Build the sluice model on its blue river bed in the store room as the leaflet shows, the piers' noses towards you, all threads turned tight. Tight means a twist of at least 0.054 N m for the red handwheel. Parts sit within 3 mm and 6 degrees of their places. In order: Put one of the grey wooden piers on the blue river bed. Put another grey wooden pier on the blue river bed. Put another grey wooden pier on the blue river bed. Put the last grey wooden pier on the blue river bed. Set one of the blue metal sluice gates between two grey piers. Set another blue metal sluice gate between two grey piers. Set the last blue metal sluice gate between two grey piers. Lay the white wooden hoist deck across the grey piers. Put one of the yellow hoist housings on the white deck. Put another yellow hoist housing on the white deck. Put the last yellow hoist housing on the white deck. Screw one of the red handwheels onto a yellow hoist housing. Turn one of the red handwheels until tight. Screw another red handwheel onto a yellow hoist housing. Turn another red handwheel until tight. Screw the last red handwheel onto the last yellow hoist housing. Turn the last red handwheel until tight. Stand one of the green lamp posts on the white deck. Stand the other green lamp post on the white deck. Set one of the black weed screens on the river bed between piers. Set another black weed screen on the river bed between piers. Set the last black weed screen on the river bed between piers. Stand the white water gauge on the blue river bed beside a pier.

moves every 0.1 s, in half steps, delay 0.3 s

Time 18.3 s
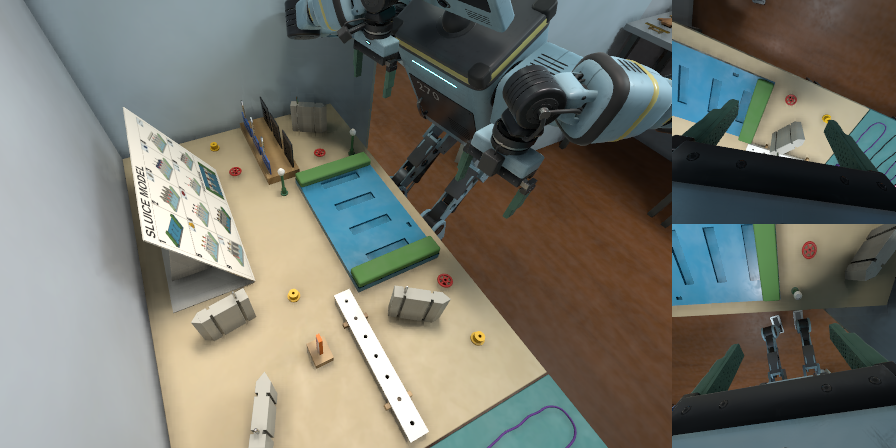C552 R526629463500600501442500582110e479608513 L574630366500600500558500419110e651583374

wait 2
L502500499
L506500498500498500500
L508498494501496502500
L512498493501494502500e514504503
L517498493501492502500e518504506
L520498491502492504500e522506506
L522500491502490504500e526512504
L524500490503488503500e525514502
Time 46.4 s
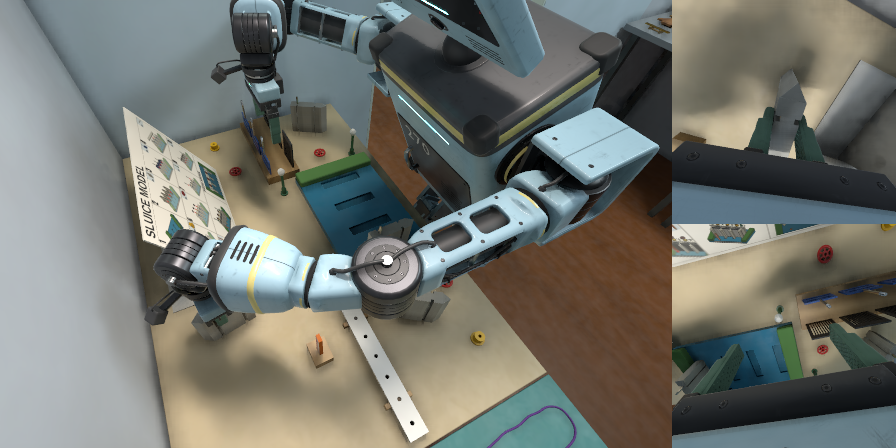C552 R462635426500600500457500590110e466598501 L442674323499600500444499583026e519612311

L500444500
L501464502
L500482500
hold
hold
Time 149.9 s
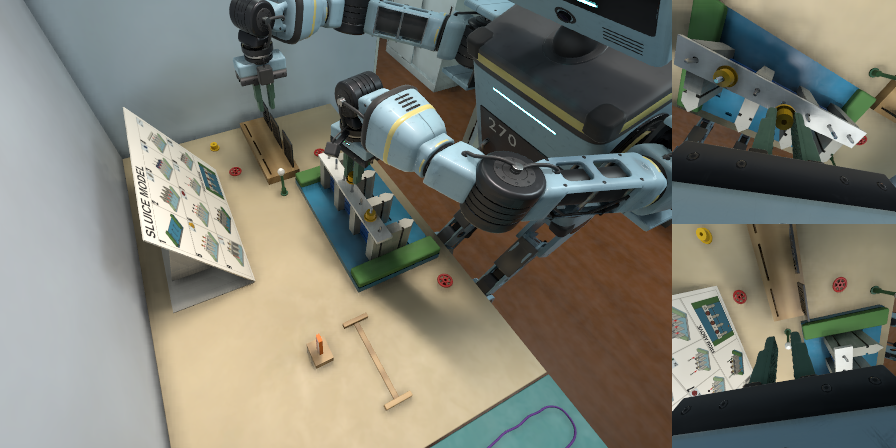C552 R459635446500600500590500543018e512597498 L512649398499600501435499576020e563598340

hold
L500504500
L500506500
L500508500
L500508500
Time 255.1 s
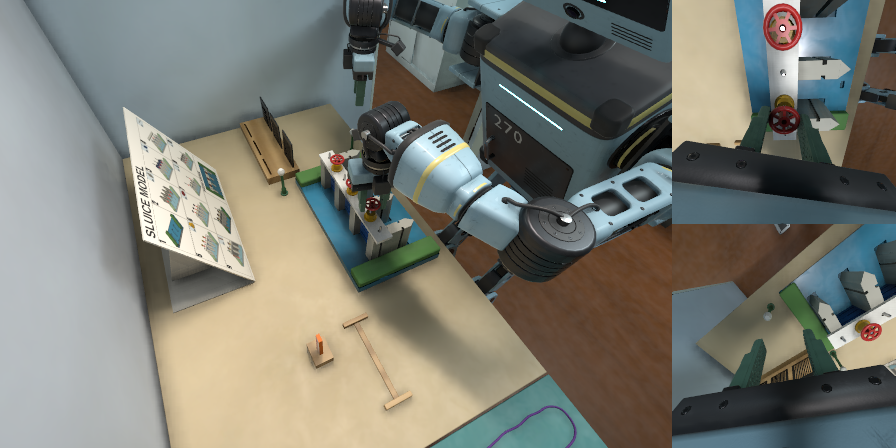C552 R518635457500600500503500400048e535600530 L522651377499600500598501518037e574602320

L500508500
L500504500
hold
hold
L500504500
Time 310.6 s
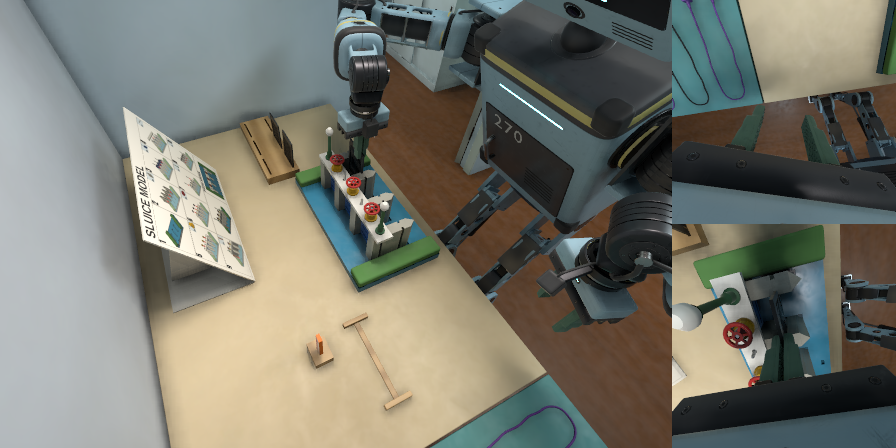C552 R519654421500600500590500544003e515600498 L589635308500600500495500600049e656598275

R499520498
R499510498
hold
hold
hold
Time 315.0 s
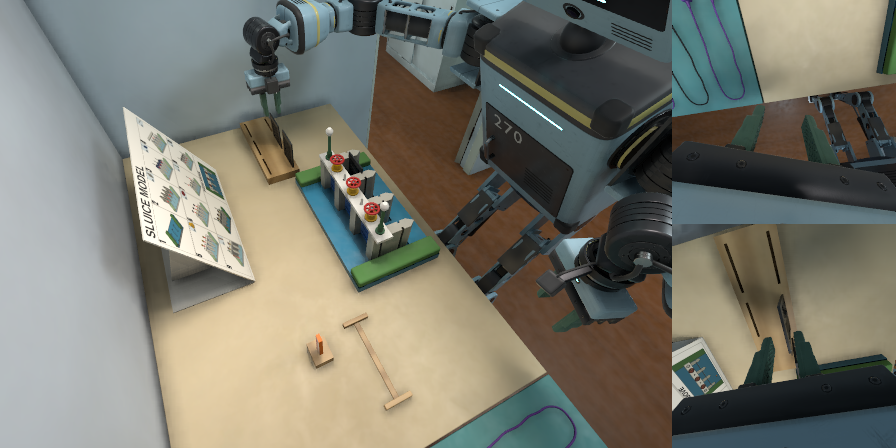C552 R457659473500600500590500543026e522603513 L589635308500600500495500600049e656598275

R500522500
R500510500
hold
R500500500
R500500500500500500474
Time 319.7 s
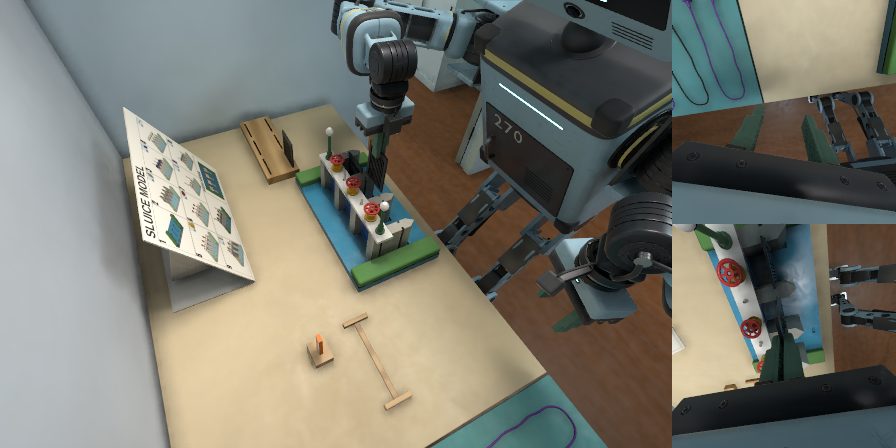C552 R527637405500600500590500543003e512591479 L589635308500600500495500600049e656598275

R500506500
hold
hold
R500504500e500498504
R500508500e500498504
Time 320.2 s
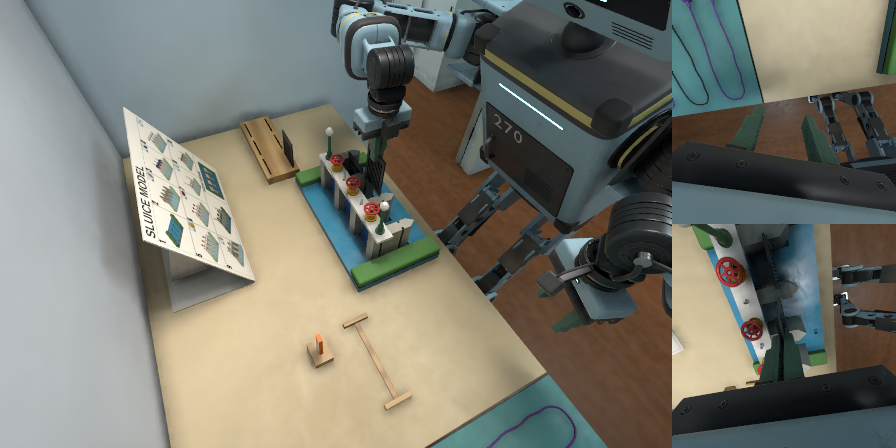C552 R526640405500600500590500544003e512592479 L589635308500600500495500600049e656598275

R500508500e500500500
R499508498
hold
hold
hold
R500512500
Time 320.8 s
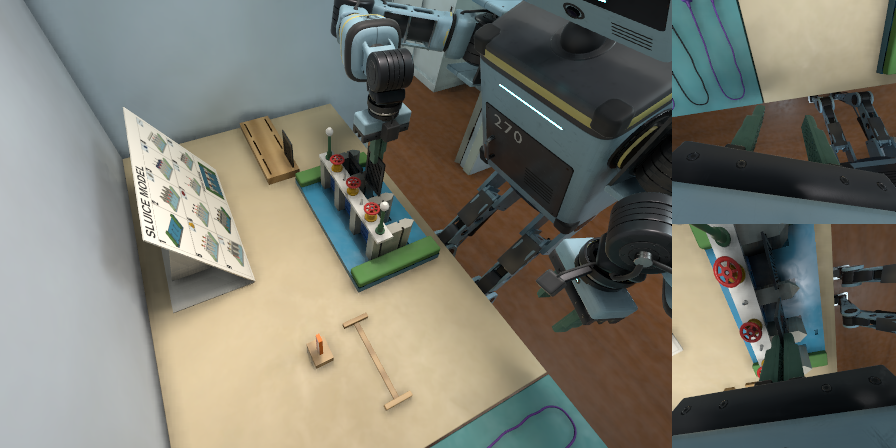C552 R526642404500600500590500543003e512592479 L589635308500600500495500600049e656598275

R500524500
R498538501
R498546501
R500552500
R499552498
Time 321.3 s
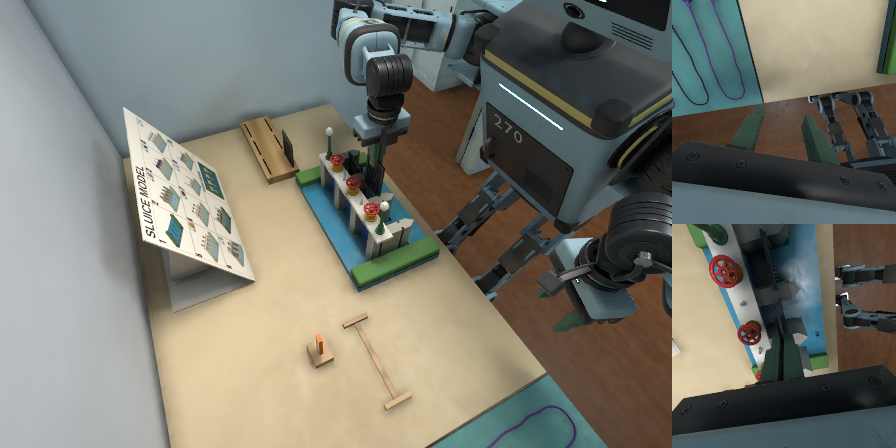C552 R526645404500600501590500544003e512594479 L589635308500600500495500600049e656598275

R498550501
R500546500
R500534500498502501500
R499522498
R497510499
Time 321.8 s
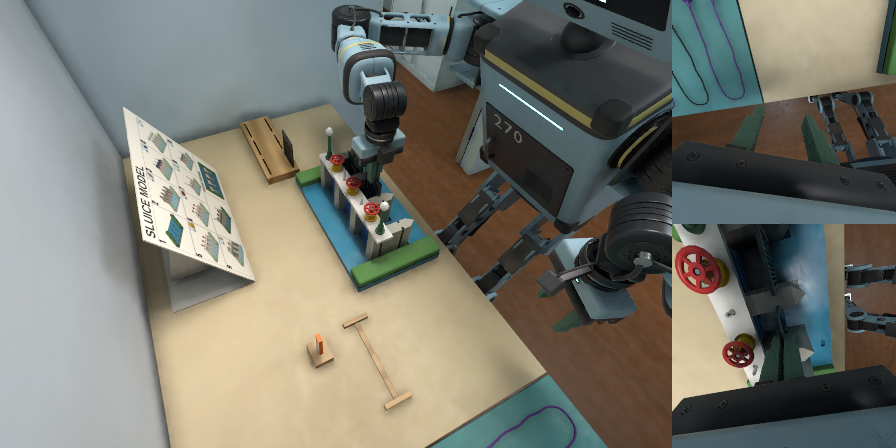C552 R526658405500600500590499544003e511602480 L589635308500600500495500600049e656598275

hold
hold
R500502500500500500514
R500502500500500500513
hold
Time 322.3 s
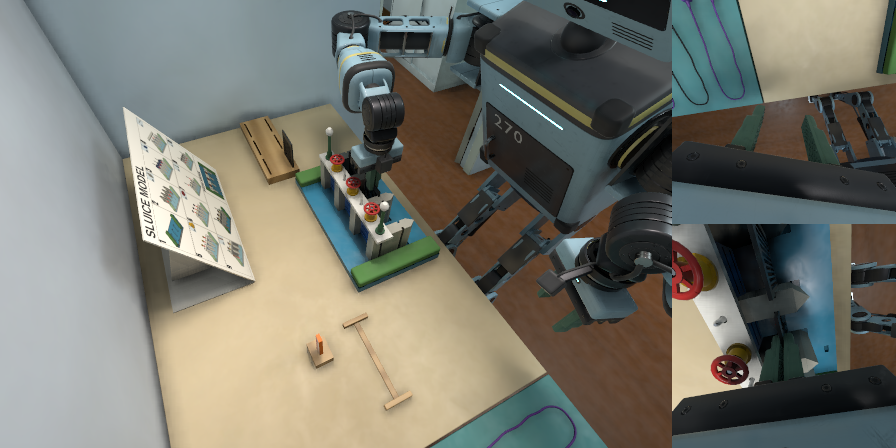C552 R526663404500600500590500543003e511604480 L589635308500600500495500600049e656598275

hold
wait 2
R500486500
R500470500e500478500
R500446504e501466506
R498430512e502462514
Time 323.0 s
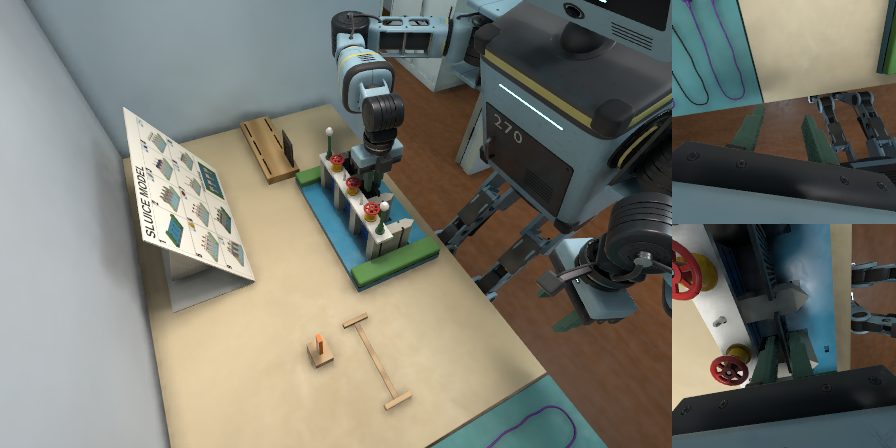C552 R526664404501600500590500543016e511605480 L589635308500600500495500600049e656598275

R497434528
R494450546
R487474571
R481490589
R474498596
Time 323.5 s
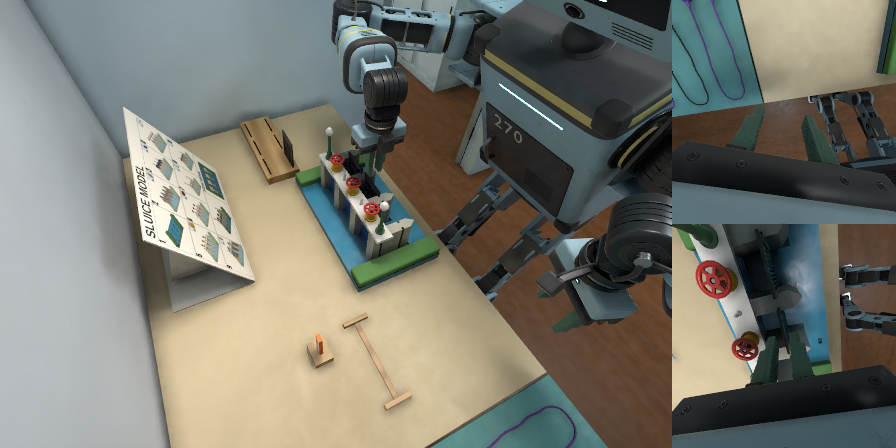C552 R526650407500600500590500543016e512597483 L589635308500600500495500600049e656598275

R465502596
R454502590e542502587
R442502584
R429500574
R420502563502500499504
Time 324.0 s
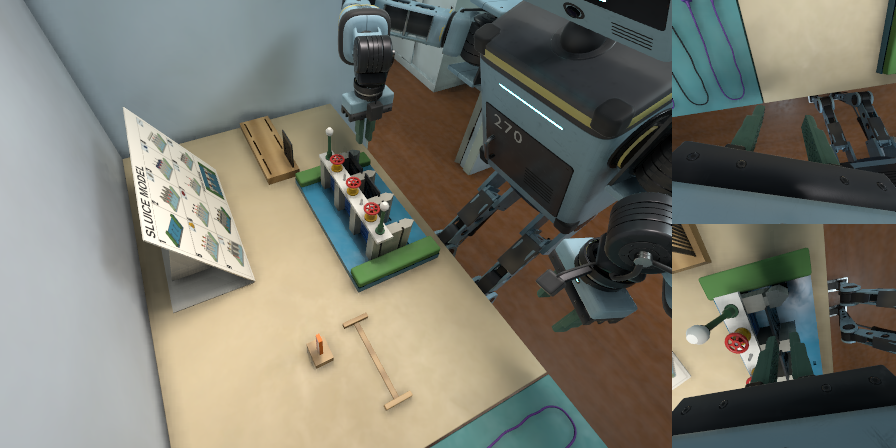C552 R520646431501600500590500543016e519597507 L589635308500600500495500600049e656598275

R412502549
R407502536
R400500521
R399500508501500502505
R407506501e474496459
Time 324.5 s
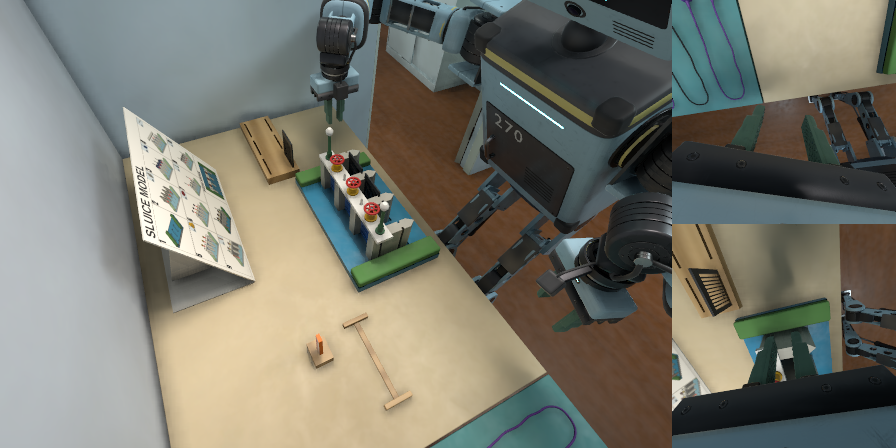C552 R500646450501600500590499543020e527599521 L589635308500600500495500600049e656598275

R417516499e476496460
R437532496
R459548496
R480548498
R493534499498500501504
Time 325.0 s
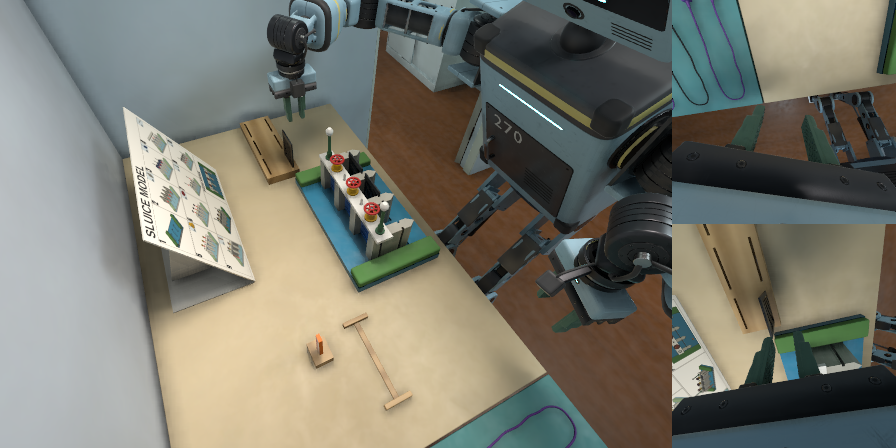C552 R474648453501600500590499543025e522599512 L589635308500600500495500600049e656598275

R499516498
hold
R499500498500500500497
hold
hold
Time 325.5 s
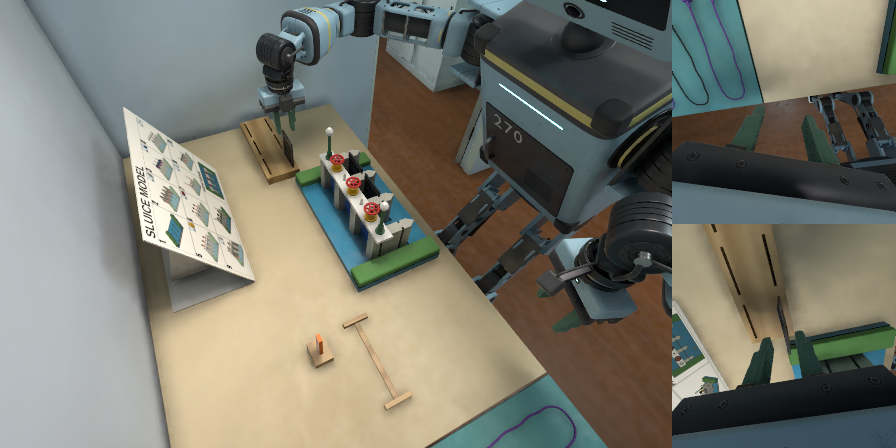C552 R468658453501600500590499543029e520602509 L589635308500600500495500600049e656598275

hold
hold
R503508501
R503520501
R501532502
R500538500
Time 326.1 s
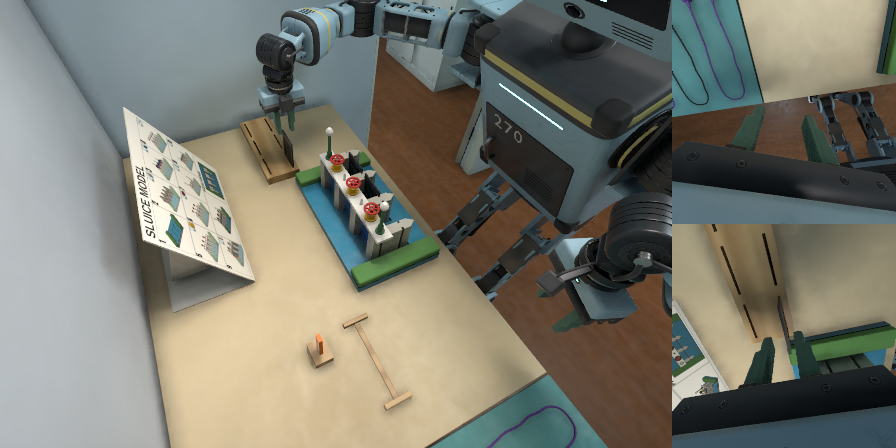C552 R468658453501600500590499543026e520602509 L589635308500600500495500600049e656598275

R500534500
R500522500501500502500
R500510500
hold
hold
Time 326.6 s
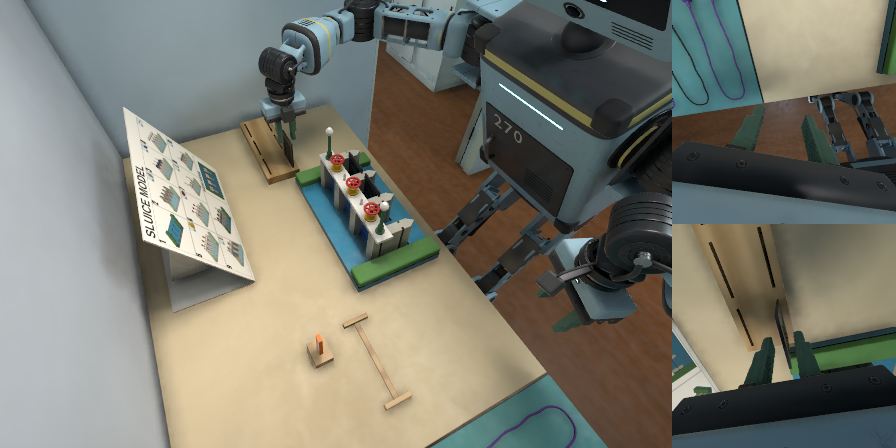C552 R469667453501600500590499543026e520605509 L589635308500600500495500600049e656598275

R500500500500500500474
hold
hold
hold
hold
hold
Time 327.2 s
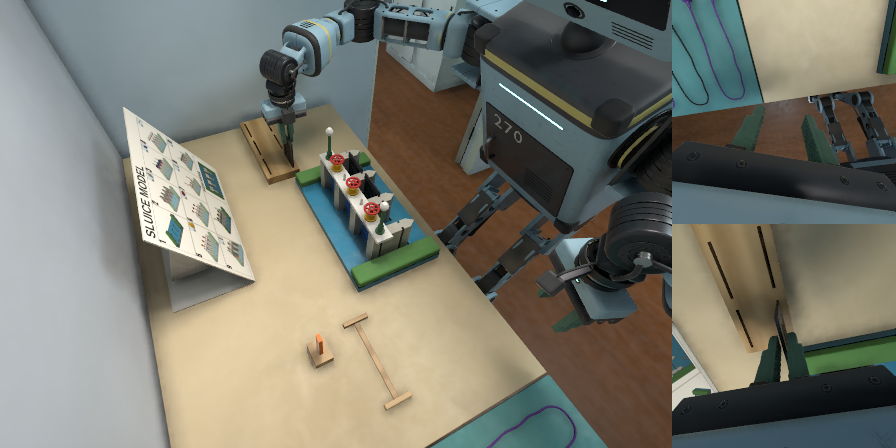C552 R469667453500600500590500543004e520606509 L589635308500600500495500600049e656598275

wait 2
R501486502
R501470502
R502444499
R502422499
R503404501
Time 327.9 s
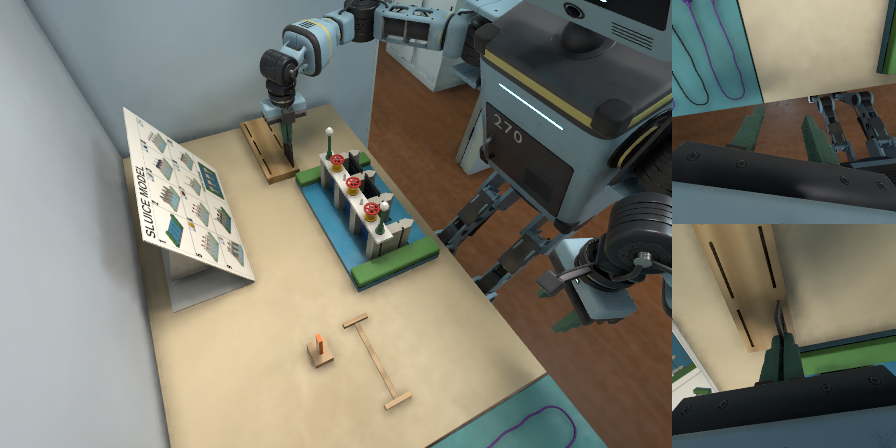C552 R469666453500600500590500543003e520605510 L589635308500600500495500600049e656598275

R503398501e497458493
R506400499e499454494
R514408496e499464494
R532430493
R554452490
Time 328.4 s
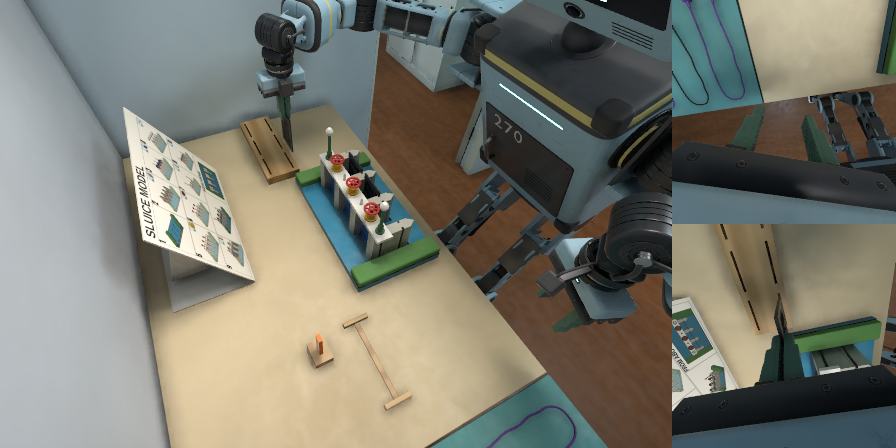C552 R469645453500600500590500543003e520598509 L589635308500600500495500600049e656598275

R576474485
R593494479
R600502474
R601502467
R599502457e498490496
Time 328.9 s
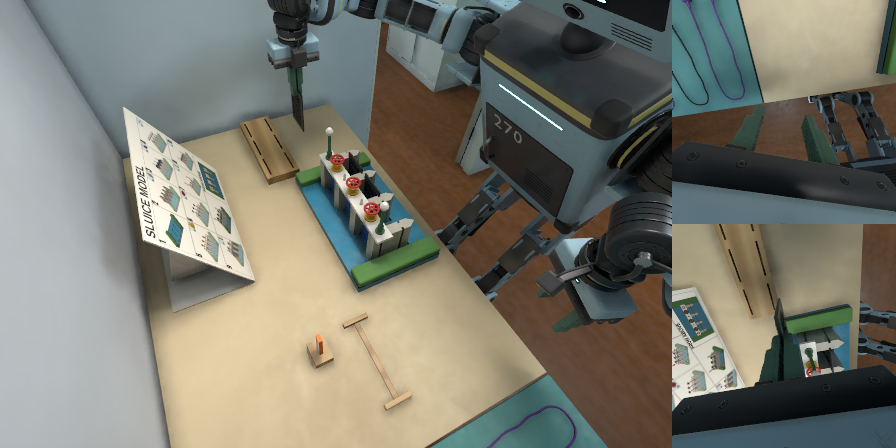C552 R480628451500600500590500543003e522592512 L589635308500600500495500600049e656598275

R593502449e492486482
R587502439e481484465
R583504430
R575504422
R568502414
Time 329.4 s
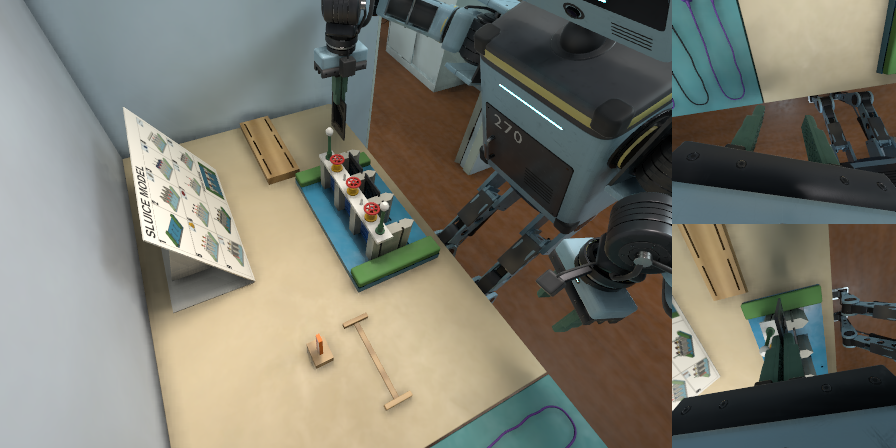C552 R507628441500600501590500543003e523590513 L589635308500600500495500600049e656598275

R559502409
R549502405e477480401
R540500400e485478395
R533500399e492484395
R525502400e498490399
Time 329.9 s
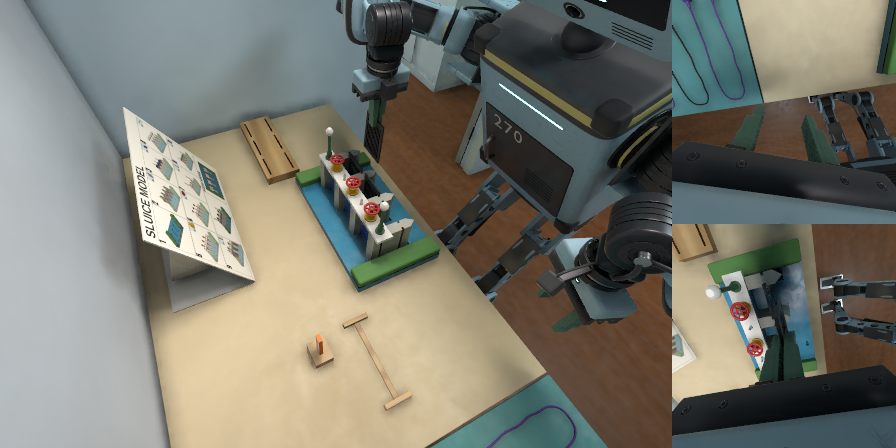C552 R527628419500600501590499543003e515586493 L589635308500600500495500600049e656598275

R521506406e505494404
R515518428
R509532450
R504536474
R501532491
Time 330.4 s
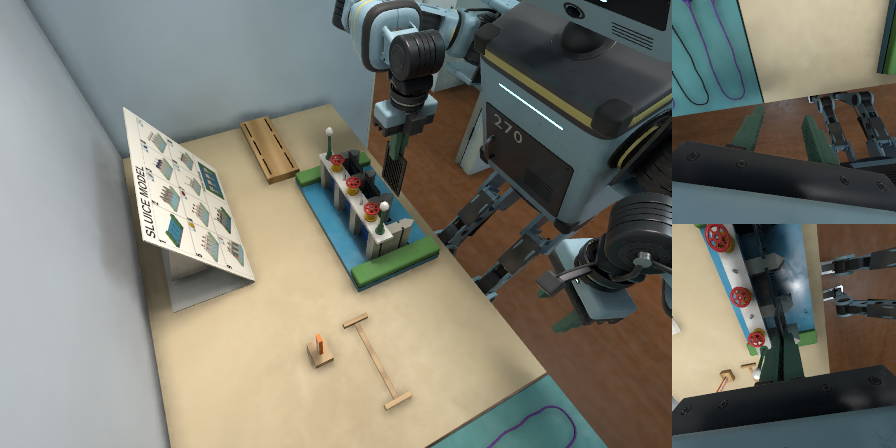C552 R535629392501600501590499543003e514582464 L589635308500600500495500600049e656598275

R500518500
hold
R500500500
hold
R498502501
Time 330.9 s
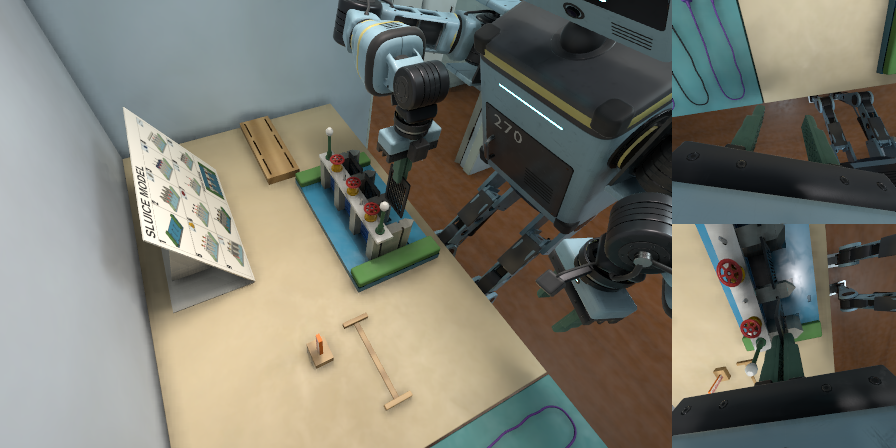C552 R537637385500600500590500543003e514586458 L589635308500600500495500600049e656598275

R496506500
R495510498
R495512498500498500500
R497512499
hold
R500502500
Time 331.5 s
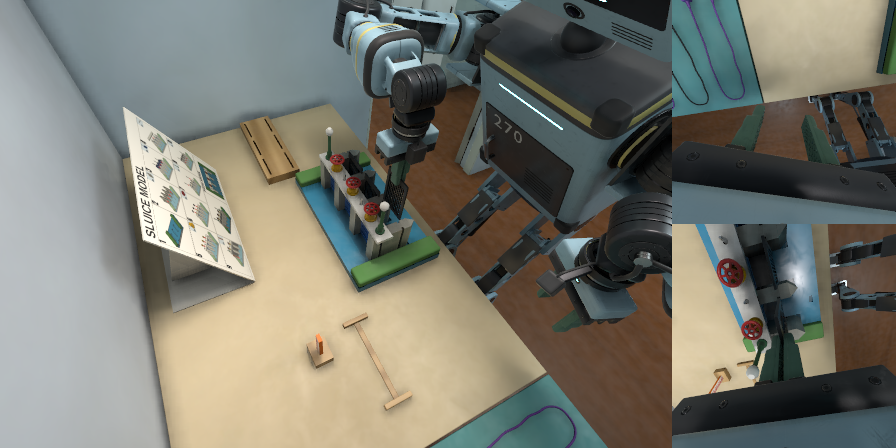C552 R536639384500600500590500543003e513587458 L589635308500600500495500600049e656598275

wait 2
R500502500
R500506500
R500508500
R498508501
hold
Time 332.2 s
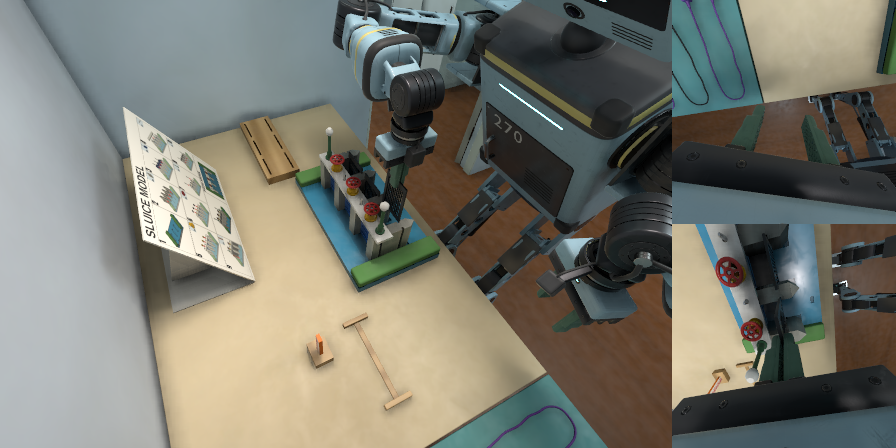C552 R536640384500600500590500544003e513588458 L589635308500600500495500600049e656598275

hold
hold
R499512498
R499526498
R500540500
R500546500
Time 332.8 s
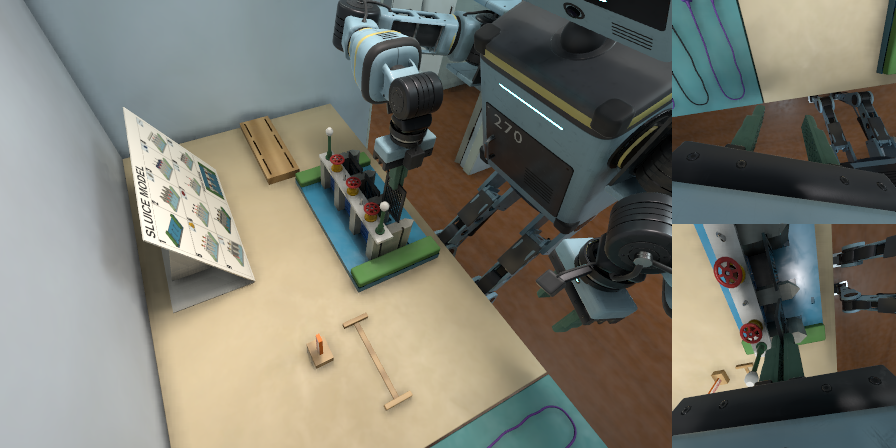C552 R535642384500600500590499544003e513589458 L589635308500600500495500600049e656598275

R500550500
R499552498
R499552498
R498546501
R498534501e500510500
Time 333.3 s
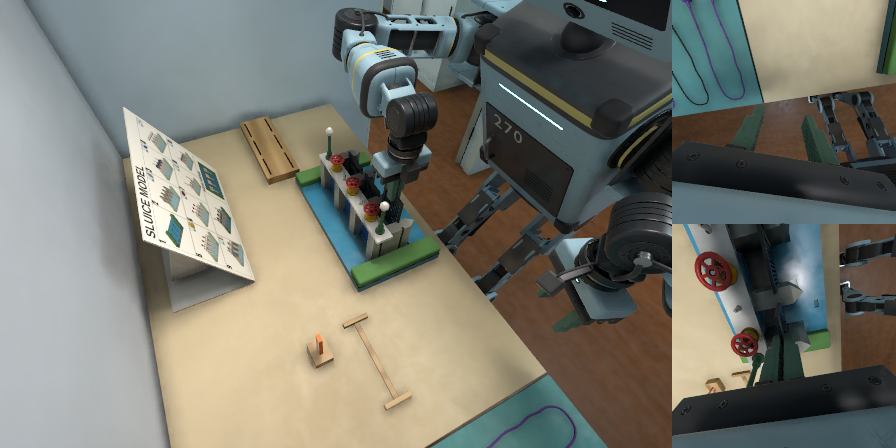C552 R536652384500600500590499544003e512595457 L589635308500600500495500600049e656598275

R498522501
R499510498
hold
hold
R500504500500500500514
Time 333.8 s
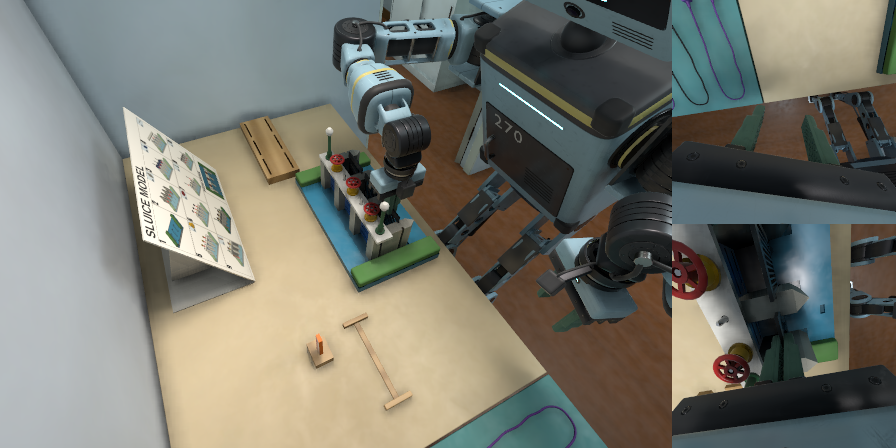C552 R536663384501600500590499544003e512600457 L589635308500600500495500600049e656598275

R500504500500500500513
hold
hold
hold
hold
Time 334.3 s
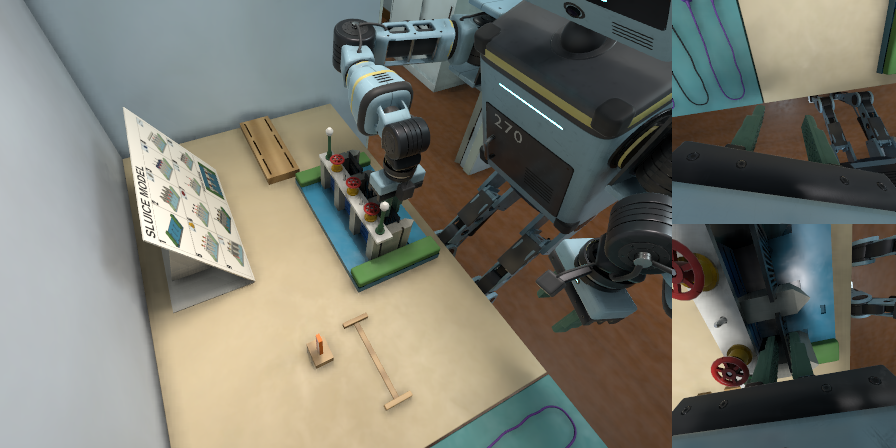C552 R535664384501600501590499543016e512600457 L589635308500600500495500600049e656598275

R500486500
R500470500
R500452504
R497442514
R493448534
R486460554
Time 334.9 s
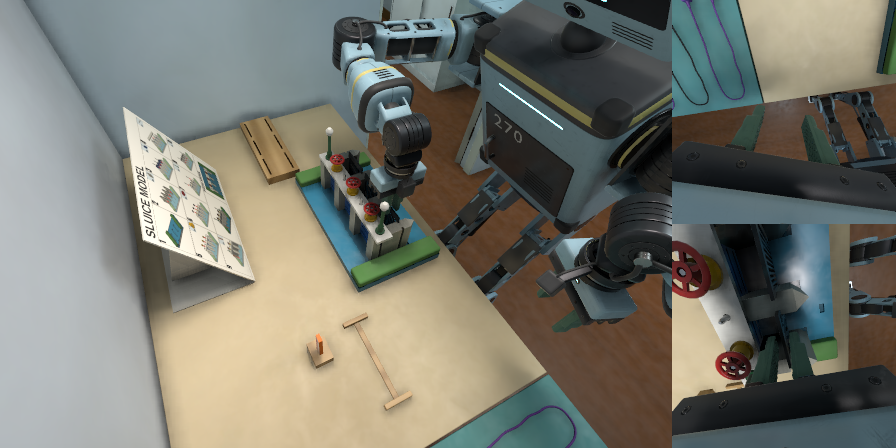C552 R535661384501600501590499543016e512599457 L589635308500600500495500600049e656598275

R480472576
R477478588
R477480595
R478480596501500502500e513490606
R477482595e520490602
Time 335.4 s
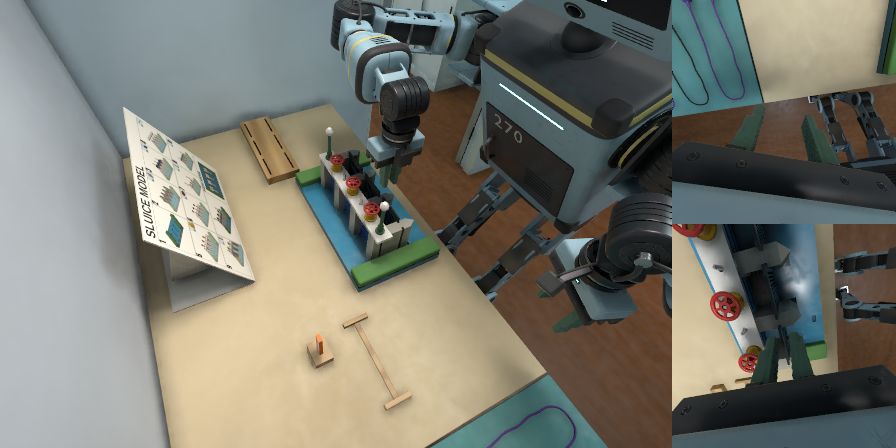C552 R533648396501600500590499544016e511593470 L589635308500600500495500600049e656598275

R476480595e527496599
R476480595e534502599
R476480595e541502596
R477482595
R477482595
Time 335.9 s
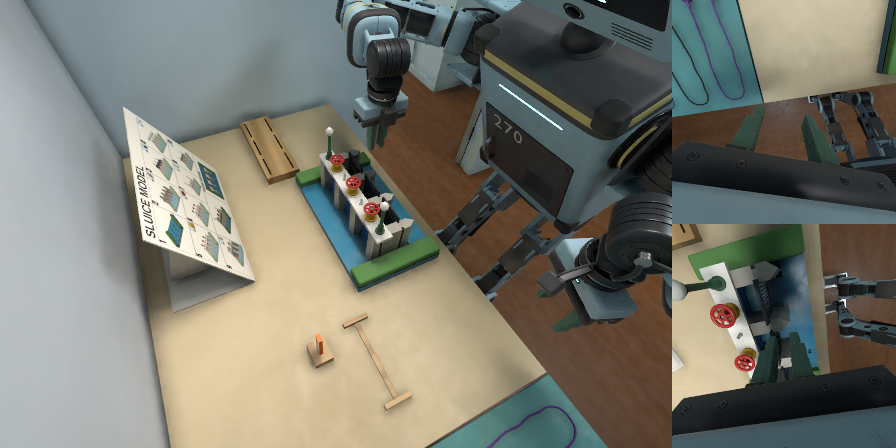C552 R527643422500600500590500543016e516591498 L589635308500600500495500600049e656599275

R478482590
R480482580
R486488558
R492492536
R496496515
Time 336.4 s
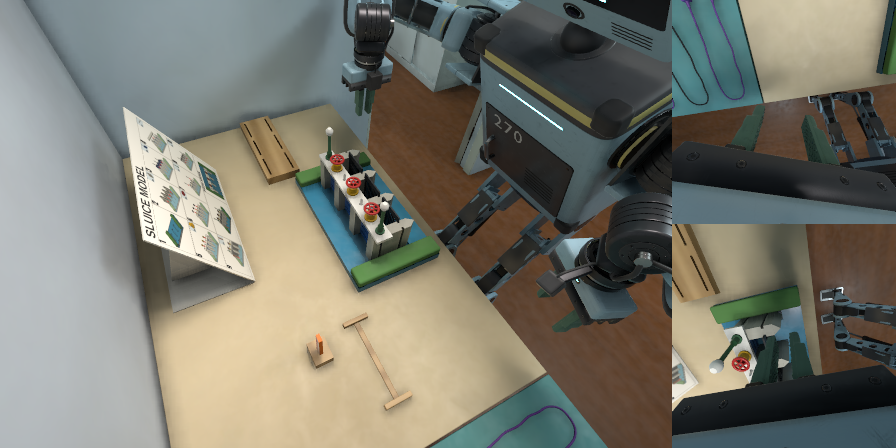C552 R520637448500600500590500544016e530594524 L589635308500600500495500600049e656598275

hold
hold
R500502500
hold
hold
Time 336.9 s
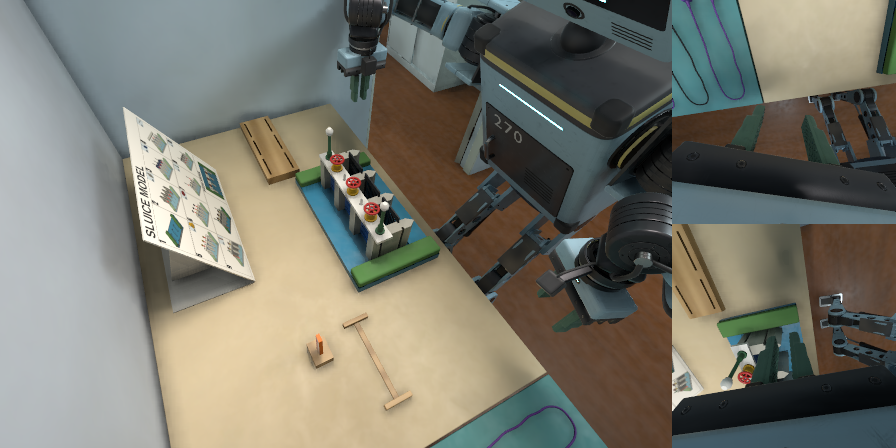C552 R518635457500600500590500544016e536595530 L589635308500600500495500600049e656598275

B505500500
B517500500
B532500500
B542500500
B541500500
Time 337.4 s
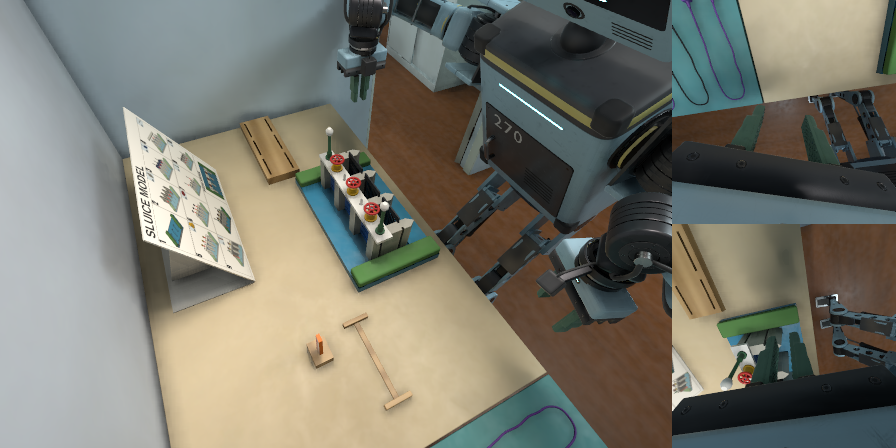C552 R518635457500600500590500544016e535595530 L588635308500600500495500600049e655598274

B530500500
B512500500
hold
hold
hold
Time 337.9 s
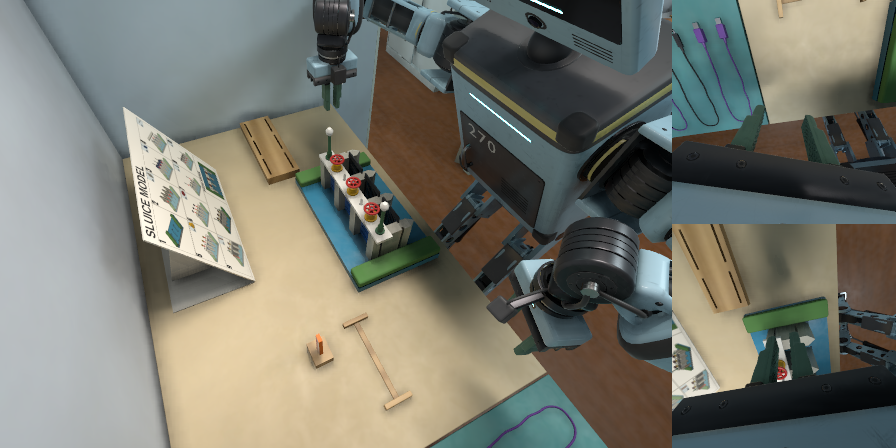C552 R499636448500600501590499543016e518595522 L570636299501600501495499600049e638598266

hold
hold
hold
hold
L492502501500494500500
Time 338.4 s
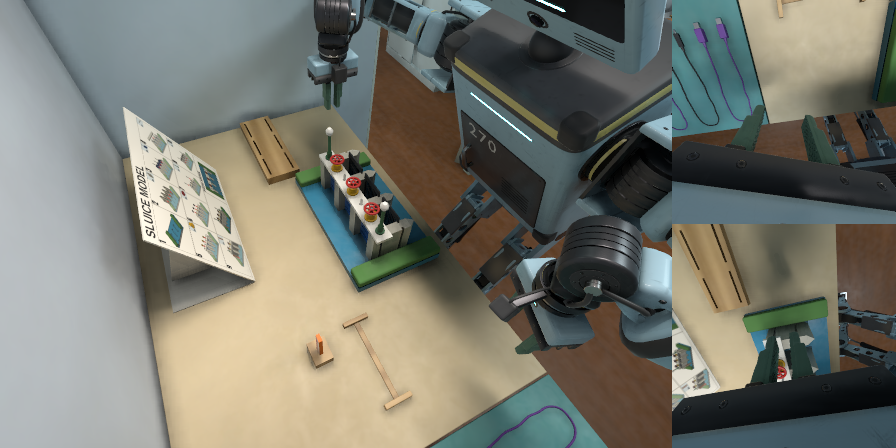C552 R501636449500600500590500544016e518595522 L571635299500600500495500600049e638598266

L477504501500484500500
L459506505500470500500
L441508506500458500503
L427512507500448500500
L417516510498440501497
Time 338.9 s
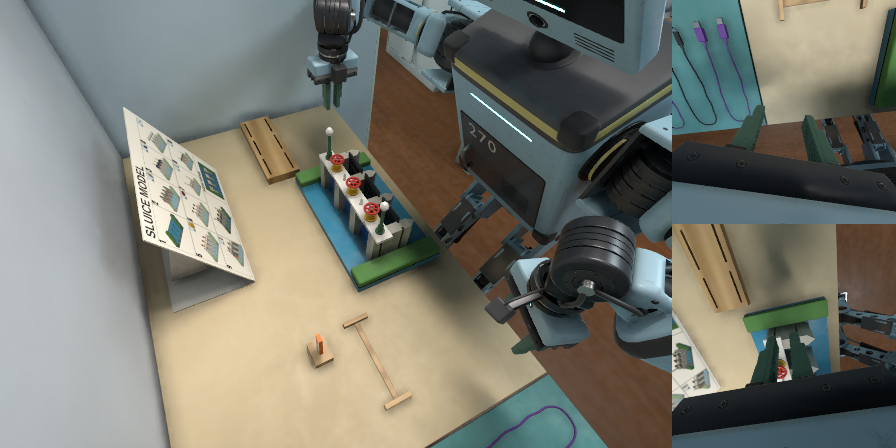C552 R501635449500600500590500544016e518595522 L569636300500600501489500599049e636598266

L413518509498436501500
L413520509500436500497e421500514
L413524509501436502500e427498518
L413526509499436503500
L413530509498436501500
